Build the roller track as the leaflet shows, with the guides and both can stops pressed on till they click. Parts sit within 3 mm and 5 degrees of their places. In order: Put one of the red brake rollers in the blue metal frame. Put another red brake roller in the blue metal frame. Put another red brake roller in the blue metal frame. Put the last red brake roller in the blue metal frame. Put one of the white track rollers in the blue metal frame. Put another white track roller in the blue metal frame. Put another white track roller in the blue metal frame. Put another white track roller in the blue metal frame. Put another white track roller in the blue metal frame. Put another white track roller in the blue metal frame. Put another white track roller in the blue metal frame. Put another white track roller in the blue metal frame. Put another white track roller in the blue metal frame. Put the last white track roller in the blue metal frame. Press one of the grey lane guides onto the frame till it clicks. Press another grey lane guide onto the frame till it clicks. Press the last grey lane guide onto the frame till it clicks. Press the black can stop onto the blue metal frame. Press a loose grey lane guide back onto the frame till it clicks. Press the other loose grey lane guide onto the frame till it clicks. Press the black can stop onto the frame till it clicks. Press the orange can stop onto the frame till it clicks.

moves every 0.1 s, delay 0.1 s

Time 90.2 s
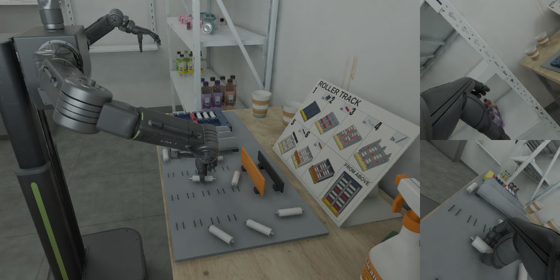C527 R495626436500600501503499600016t512523605i520551606m505551606r492534555l482533550e437549386 L428562629530595509408531474081t513510603i518411604m503410605r489410602l476412586e329565616

Rt501514496i499494498m500497498r500500497l500500498
R499495499t501514496i499493498m500495498l501500498
R499486500500501500500i499492497l501500498
R498474508500503500500m499494498r500500498l501500498
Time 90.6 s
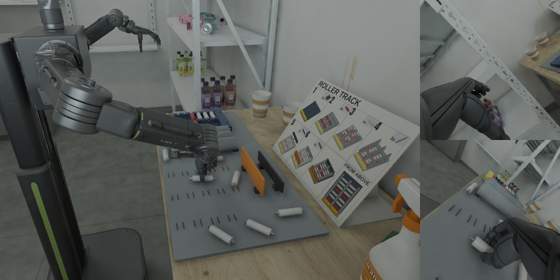C527 R495626435500600501503499600013t512525604i521550606m506551605r492534553l483533548e437549386 L428562629530595509408531474081t513510603i518411604m503410605r489410602l476412586e329565616

R495463521499508501500t502513496m499494497r500500498l500500498
R490459540498514502500i498493498r500500498l500500498
R485460558497521504500
R482466572497526504500m500495498r500500498l500500498
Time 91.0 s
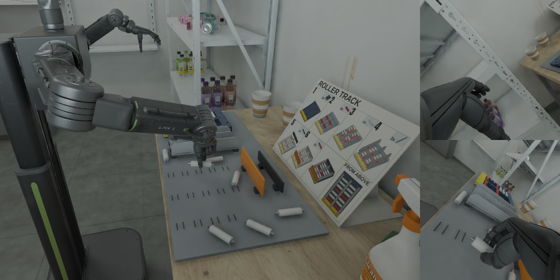C527 R494615443498600499513501599013t512525604i520550606m505551605r492534550l483533546e434547385 L428562629530595509408531474081t513510603i518411604m503410605r489410602l476412586e329565616

R480473579497530505500e523484517
R479479583498531505500
R478484585499532506500r499501499l500501499
R478488586500531506500
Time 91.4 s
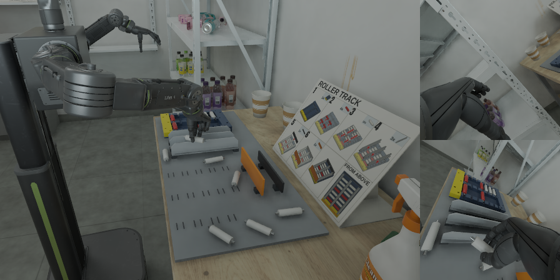C527 R488606468492600495544508590013t512525604i520550606m505551605r492534549l482533544e441543389 L428562629530595509408531474081t513510603i518411604m503410605r489410602l476412586e329565616

R478492586500531506500
R478495587501531505500
R478498586501531505500r500501499l500501499e549493580
R479501586502531505500e543498587
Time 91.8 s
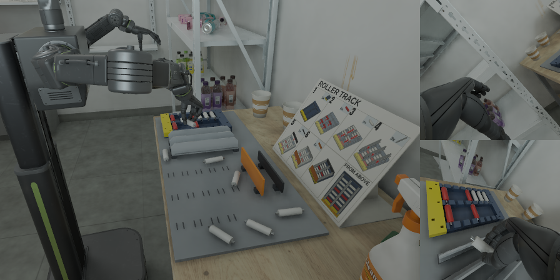C527 R481604496484599498570513570013t512525604i520550606m505551605r491534548l482534543e457537406 L428562629530595509408531474081t513510603i518411604m503410605r489410602l476412586e329565616

R479504585502531506500e535503592
R478507584502530506500e526509594
R477511583502529505500e516514596
R479517577502525504500e507519589
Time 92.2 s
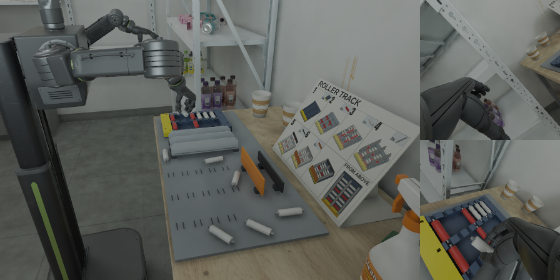C527 R475605524478597505589517543013t512525604i520550606m505551605r491535547l482535543e470537435 L428562629530595509408531474081t513510603i518411604m503410605r489410602l476412586e329565616

R482524567502519503500e499521579
R486527549502513502500e496522558
R491527529
R496521512
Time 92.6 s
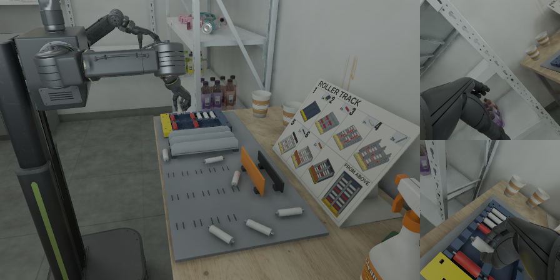C527 R469612545477597511595520525013t512525604i520550606m505551605r491535547l482535543e472543461 L428562630530595508408531474081t513510603i518411604m503410605r489410602l476412586e329566616

R499514502
hold
hold
hold
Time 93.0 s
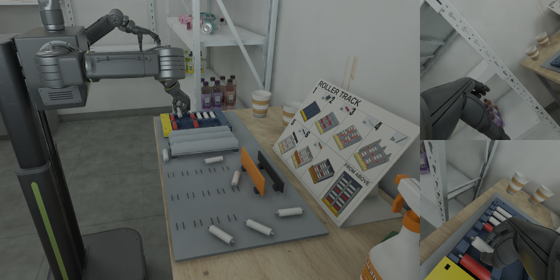C527 R469617547477596513595520523013t512525604i520550606m505551605r491535547l482535543e471547465 L428562629530595509408531474081t513510603i518411604m503410605r489410602l476412586e329566616

hold
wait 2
Rt503513496i499492497r500501500l500501500
hold
R500499498
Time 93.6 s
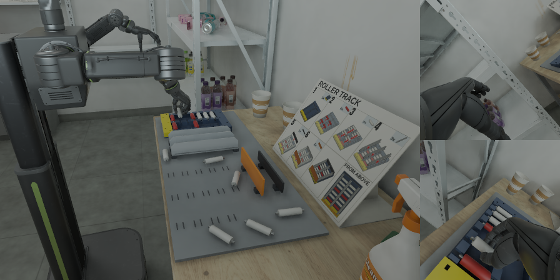C527 R469617547477596513595520523013t512525604i520550606m505551605r492535547l482535543e471547465 L428562629530595509408531474081t513510603i518411604m503410605r489410602l476412586e329566616

hold
hold
hold
R499503498500501500500
R500507498500503500500
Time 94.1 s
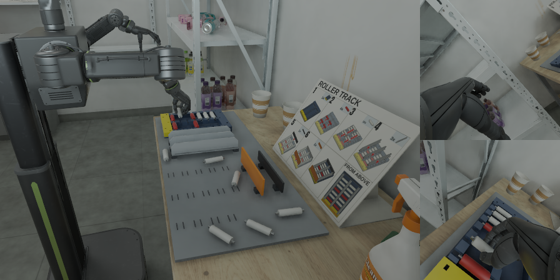C527 R469617547477596513595520523013t513525604i521550606m505551605r492536547l481535543e471547465 L428562629530595509408531474081t513510603i518411604m503410605r489410602l476412586e329566616

R500509499
R500509498
R500507497498501500500
R500505496496500499500
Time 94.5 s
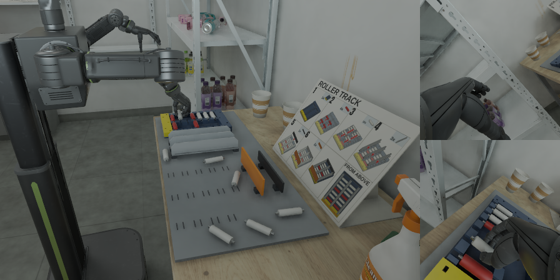C527 R469620547477596513596520520013t513525604i521550606m505551605r492536547l481535543e471549465 L428562629530595508408531474081t513510603i518411604m503410605r489410602l476412586e329566616

R499504497491500498500
R499505499488500498500
R498506500488500498500e494493524
R498506501490500498500e494492522
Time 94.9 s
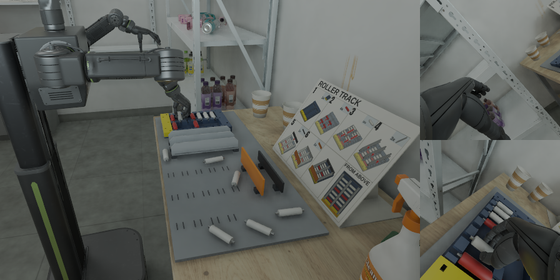C527 R469622546478598504596521519013t513525604i521550606m505551605r492536547l481535543e470549468 L428562629530595509408531474081t513510603i518411604m503410605r489410602l476412586e329566616

R499504500494500498500
hold
hold
hold
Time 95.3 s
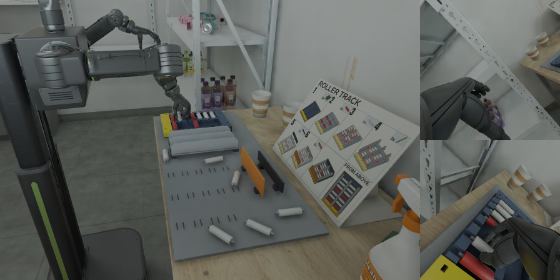C527 R469623546480598497596520517013t513525604i521550606m505551605r492536547l481535543e469547474 L428562629530595509408531474081t513510603i518411604m503410605r489410602l476412586e329566617

Rt501510497i498494498m500496498
R499498499t500503499i499498499m500499499
Rt500499500i500501500m500501500
Rt500499500i501501500m500501500
Rt500499500i500502500m500502500
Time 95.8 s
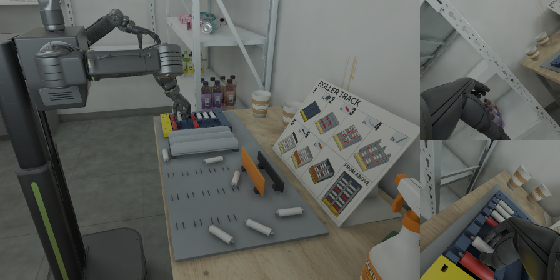C527 R469623547480598497596520517016t513523604i521551606m505552605r492536547l481535543e469547474 L428562629530595508408531474081t513510603i518411604m503410605r489410602l476412586e329566617

R500498498t500498500i500502500m500503500
R500491496500499500500t500497500i500503500m500503500
R502483491500495499500t500498500i500505500m500503500r500500501l500500501e502483493
R509478476500485498500t500501500r500499504l500498504e506473474
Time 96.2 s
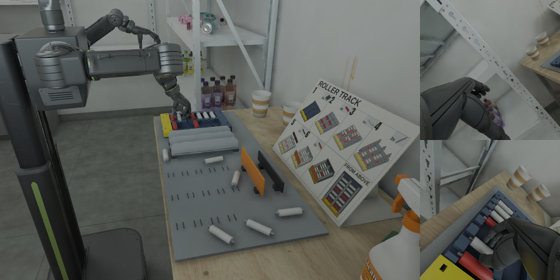C527 R469622546480598496596520518021t513521604i521554606m505555605r492536547l481535543e469546474 L428562629530595508408531474081t513510603i518411604m503410605r489410602l476412586e329566617

R516478460501474497500t500501500i499502500r500499503l500499503
R522480445502465497500r500498505l501498504
R524482437502460496500r500499504l500500502
R525483434503458496500r500499504e497482414
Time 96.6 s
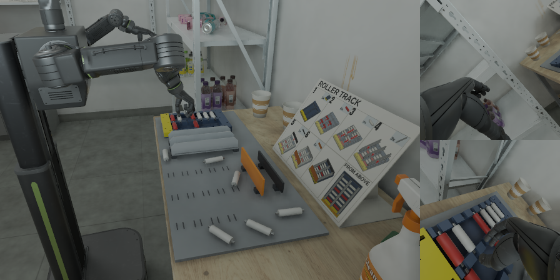C527 R475615534485599493588517545023t513522604i520557606m505557605r492534552l482533547e471538460 L428562629530595508408531474081t513510603i518411604m503410605r489410602l476412586e329565616

R524485433503458496500r500500502l500500501e489482415
R526486432503457497500l501499502e482485419
R527488431504457498500l501499502e477493424
R529489431505458498500e473506426
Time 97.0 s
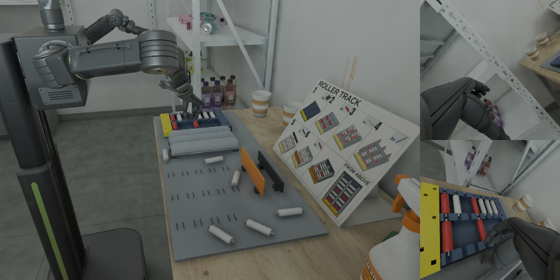C527 R485610509494599490553512584023t513522604i520557606m505557605r492534555l482533549e467532426 L428562629530595508408531474081t513510603i518411604m503410605r489410602l476412586e329565616

R530490431506459498500e472522433
R530490430506459499500e473529444
R530490427506458500500e476529457
R531492425507457501500
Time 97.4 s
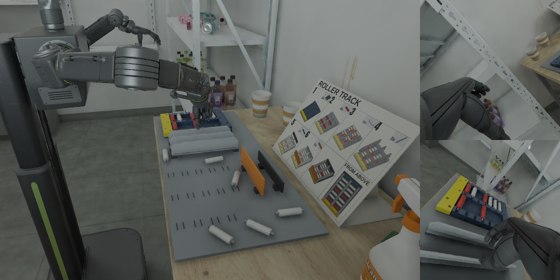C527 R493608490499600493516507598023t513522604i520557606m505557605r492534555l482533550e460537410 L428562629530595508408531474081t513510603i518411604m503410605r489410602l476412586e329565616

R531495426507458501500
R526508438506466501500
R519523453504477501500
R510531472
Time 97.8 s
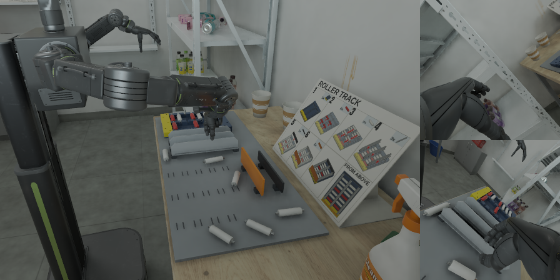C527 R504609466500600500471500596023t513522604i520557606m505557605r492534555l482533550e455546403 L428562629530595509408531474081t513510603i518411604m503410605r489410602l476412586e329566617

R504531486e505512507
R500522494
hold
hold
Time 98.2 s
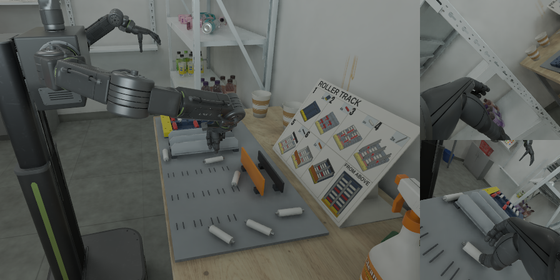C527 R505617463500600501467499594023t513522604i520557606m505557605r492534555l482533550e456549404 L428562629530595509408531474081t513510603i518411604m503410605r489410602l476412586e329565616

R499500499500500500500
R500500500
hold
hold
